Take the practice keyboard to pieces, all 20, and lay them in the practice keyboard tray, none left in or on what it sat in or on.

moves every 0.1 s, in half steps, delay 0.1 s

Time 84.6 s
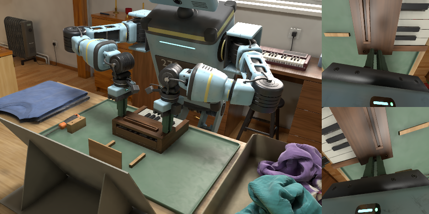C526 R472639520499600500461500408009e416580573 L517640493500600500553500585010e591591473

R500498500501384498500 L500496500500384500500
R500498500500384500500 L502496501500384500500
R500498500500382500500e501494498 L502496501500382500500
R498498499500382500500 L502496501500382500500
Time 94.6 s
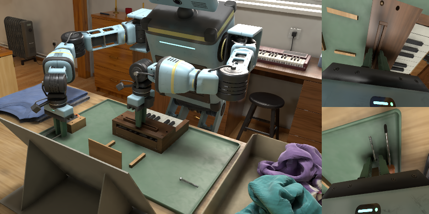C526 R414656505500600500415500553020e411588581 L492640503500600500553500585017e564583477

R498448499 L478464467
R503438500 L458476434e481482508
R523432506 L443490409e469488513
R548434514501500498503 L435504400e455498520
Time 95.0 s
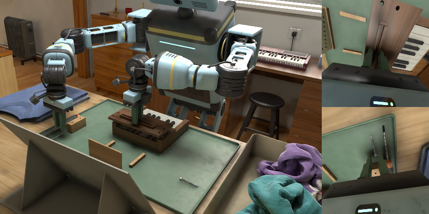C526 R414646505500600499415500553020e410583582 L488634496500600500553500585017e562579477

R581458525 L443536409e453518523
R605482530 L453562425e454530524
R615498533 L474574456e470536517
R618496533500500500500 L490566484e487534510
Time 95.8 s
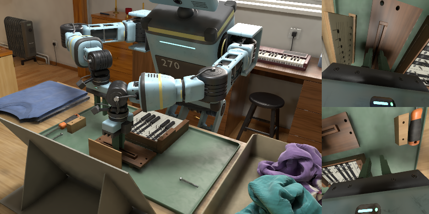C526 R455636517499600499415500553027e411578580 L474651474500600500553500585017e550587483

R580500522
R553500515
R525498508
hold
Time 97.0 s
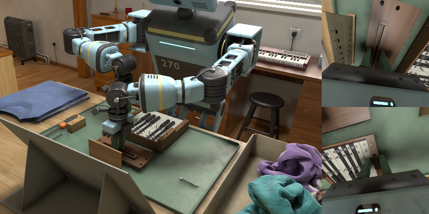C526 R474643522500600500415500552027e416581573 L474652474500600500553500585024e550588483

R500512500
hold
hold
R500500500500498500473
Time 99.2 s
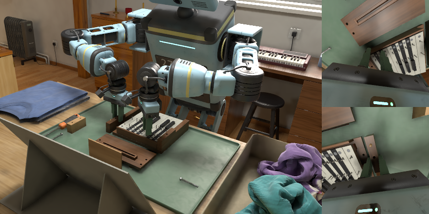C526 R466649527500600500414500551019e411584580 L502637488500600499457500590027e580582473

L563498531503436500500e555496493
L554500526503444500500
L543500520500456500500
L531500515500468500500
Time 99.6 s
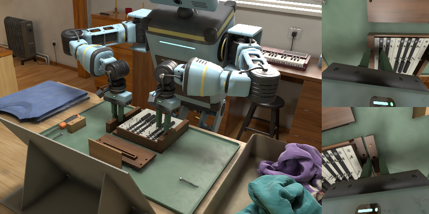C526 R467649527500600500414500551019e411585580 L515637494500600500423500563027e590582472

L519498508501480498500
L509500505
L502500501500498500500
hold
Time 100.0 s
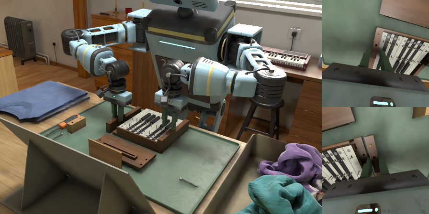C526 R466649527500600500414500551019e411585580 L519637496500600500415500553027e592582472

hold
R500500500500500500510 L500520500
R500500500500500500507 L500538500
L500542500
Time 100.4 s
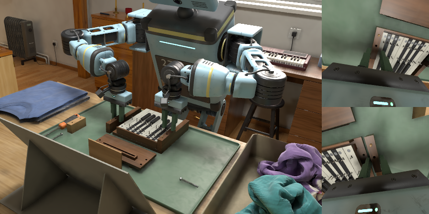C526 R467649527500600500414500551029e411585580 L519641496500600500415500553027e592584472

L500534500
L500522500500498500500
L500512500
hold
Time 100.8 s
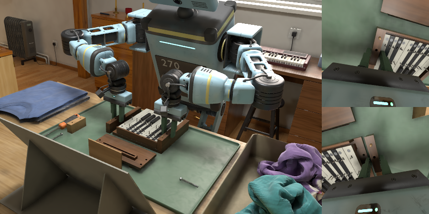C526 R467649527500600500414500551026e411585580 L519646496500600500415500552027e592587473

hold
L501500498500500500473
hold
hold
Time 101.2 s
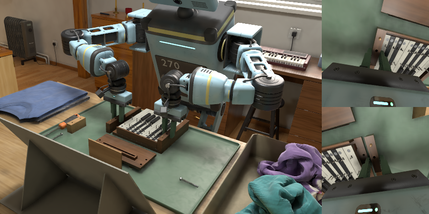C526 R467649527500600500414500551026e411585580 L519646496500600500415500552020e592587473

hold
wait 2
R500476500 L500482500
R506454499500500500496 L504468498
R535450498 L526474485e530478499
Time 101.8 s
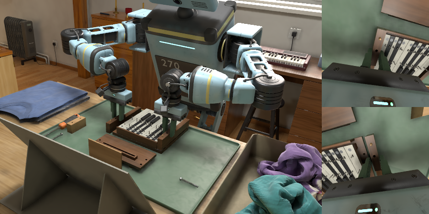C526 R467644527500600499414500552023e411582580 L519643496500600500415500552019e592585473

R572464497503500500494 L546496473
R598476495e546488432 L539522475
R603488494e554492428 L519542487
R583496496 L504540495
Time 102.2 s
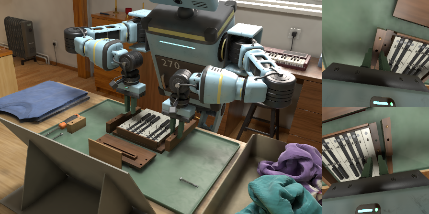C526 R483639526500600501414499551017e417580571 L526645492500600500415500552019e600585473

R554500498 L500526500
R527498499 L499510502
R507500501498500499497
R500500500
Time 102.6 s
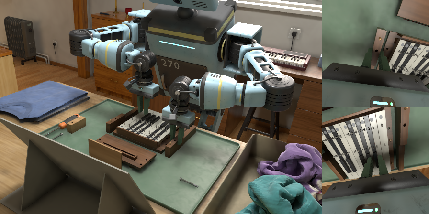C526 R493639526500600501414499552017e425580562 L526650491500600500415500552019e601588473

hold
R500500500
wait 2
R502516501 L500500500500500500510
R502532501500502500500 L500500500500500500507
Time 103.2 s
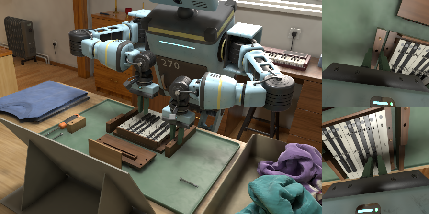C526 R493639526500600500414500552014e425581562 L526650492500600500415500552020e600588473

R502534501
R500526500
R500518503
R500510500
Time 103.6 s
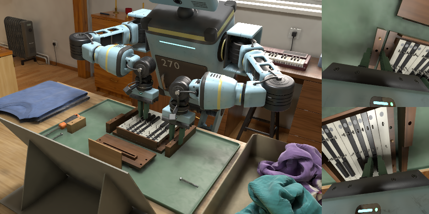C526 R493646526500600500415500552014e425584562 L526650492500600500415500552026e600588473

R500504500
hold
R500500500500500500486
hold
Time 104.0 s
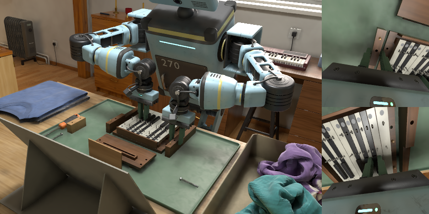C526 R493646526500600500415500552014e425585562 L526650492500600500415500552026e601588473

hold
hold
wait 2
R500488500 L500476500
R500474500 L500456500
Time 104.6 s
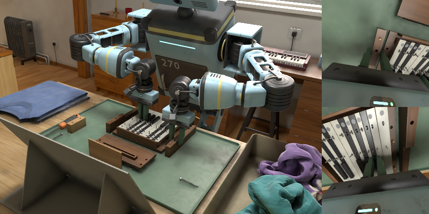C526 R493646526500600500415500552010e425584562 L526648492500600500415500552026e601587473

R500458500 L497454503
R494452498e497468500 L497470510500500500497
R470460480e488470511 L492480519
R441474462e479482522 L488488527500500500495
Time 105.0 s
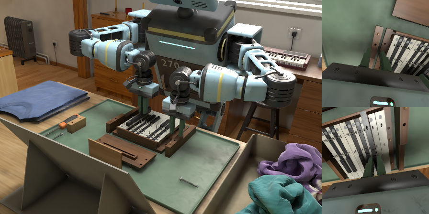C526 R492637526500600500415500552010e424580562 L526641493500600500415500552023e600584473

R417490450e473492530 L485494534
R405500442e478500526 L485498540
R402502440e482500522 L487498538
R402504440e489500514 L488498537501500498496
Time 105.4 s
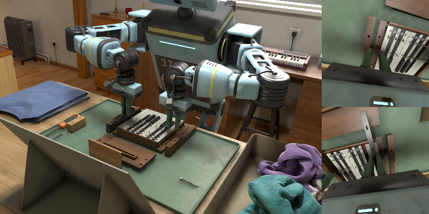C526 R472635513501600500415500552010e419578569 L522640501500600500415500552021e594584472

R400508439e494504508 L488500534
R405510440e500506500 L487496531
R421540451e505520494 L490500528
R441566465e509532489 L492500522
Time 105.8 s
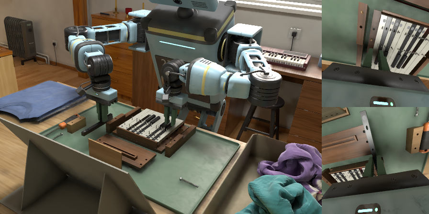C526 R454637501501600500415500552010e418579570 L520640507500600500415500552017e589584472

R468570479 L493498518
R489562494 L496498515500502500497
R500544500 L497500510500500500497
R503524500500500500500 L496500507
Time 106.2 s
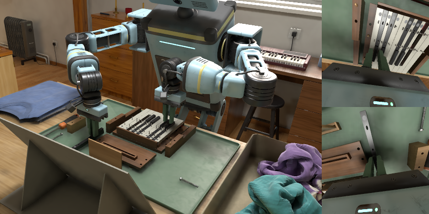C526 R448652498500600500415500552010e420587569 L518639511500600500415500553014e585584473

R503510500 L499500504500500500500
hold
R500502500
hold
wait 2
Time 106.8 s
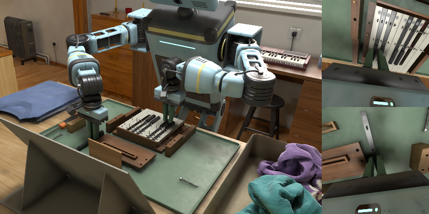C526 R448653497500600500415500552010e420587568 L518639512500600500415500553014e584584473

R500502500500500500510 L500516500
R500502500500500500507 L502530501
L502532501
L500526500
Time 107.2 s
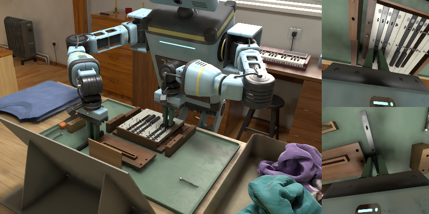C526 R448653497500600500415500552017e420587569 L518644512500600500415500553014e585587473

L500518500
L500510500
hold
hold
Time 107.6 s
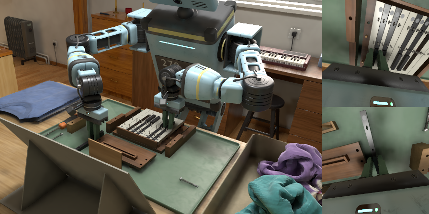C526 R448653497500600500415500552017e420587568 L518647512501600500415500553014e585589473

L500500500499500502486
Le500492500
hold
hold
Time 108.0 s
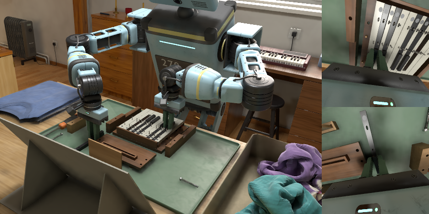C526 R448653497500600500415500552017e420587568 L518647512500600500415500553010e585588473

hold
hold
R500484500 L500488500
R502466501 L500474500
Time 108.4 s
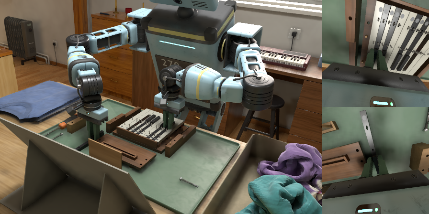C526 R448652497500600500415500552017e420587569 L518646512500600500415500553010e585587473

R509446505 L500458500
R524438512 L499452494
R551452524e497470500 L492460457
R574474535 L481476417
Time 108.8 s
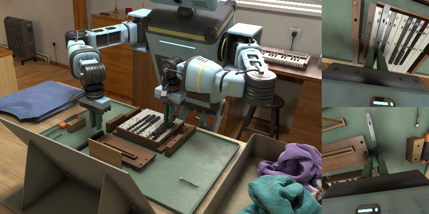C526 R451642499500600500415500552017e419583569 L518638511500600500415500553010e585584473

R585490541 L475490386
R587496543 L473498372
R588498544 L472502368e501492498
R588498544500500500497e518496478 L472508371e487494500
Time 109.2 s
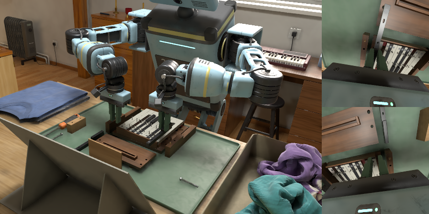C526 R472640510500600500415500552017e420581567 L512636483500600501415500553010e588581472

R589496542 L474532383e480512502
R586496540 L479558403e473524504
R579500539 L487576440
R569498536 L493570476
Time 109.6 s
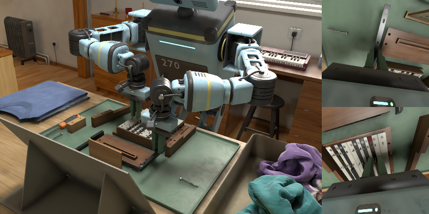C526 R488639518500600500415500552014e424580563 L508644463500600501415500552010e585584473

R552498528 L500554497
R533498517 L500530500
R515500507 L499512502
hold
